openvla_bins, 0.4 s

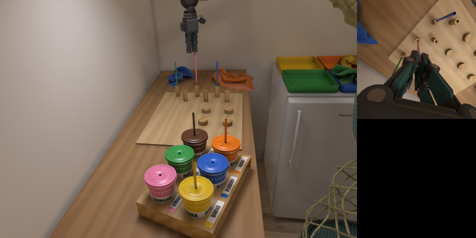R 68 -356 1344, 8 87 49, 26 46 -85, 5. Camera 1438, -8 -87 -49

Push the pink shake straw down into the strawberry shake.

122 70 90 128 128 128 1
